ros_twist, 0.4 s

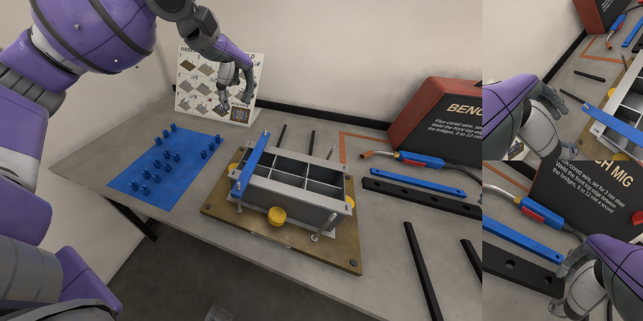R 668 -391 58, 0 0 -100, 100 -1 0, 34, tips 15 22 124, 23 71 125, 6 72 125, -10 40 66. L 490 248 252, 0 0 -100, -96 30 0, 43, tips 15 -17 124, 23 -76 125, 7 -76 125, -10 -40 66. Base. Camera 171 42 435, 60 36 -71, 52 -85 0

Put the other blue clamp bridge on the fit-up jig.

right_twist: {linear: {x: 0.000, y: 0.000, z: 0.000}, angular: {x: 0.00, y: 0.00, z: 0.00}}
right_gripper: {position: 0.034}
right_thumb: {thumb_x: 0.000, thumb_y: 0.000, thumb_z: 0.000}
right_index: {index_x: 0.000, index_y: 0.000, index_z: 0.000}
right_middle: {middle_x: 0.000, middle_y: 0.000, middle_z: 0.000}
right_ring: {ring_x: 0.000, ring_y: 0.000, ring_z: 0.000}
left_twist: {linear: {x: 0.000, y: 0.000, z: 0.000}, angular: {x: 0.00, y: 0.00, z: 0.00}}
left_gripper: {position: 0.043}
left_thumb: {thumb_x: 0.000, thumb_y: 0.000, thumb_z: 0.000}
left_index: {index_x: 0.000, index_y: 0.000, index_z: 0.000}
left_middle: {middle_x: 0.000, middle_y: 0.000, middle_z: 0.000}
left_ring: {ring_x: 0.000, ring_y: 0.000, ring_z: 0.000}
cmd_vel: {linear: {x: 0.049, y: 0.012}, angular: {z: 0.384}}
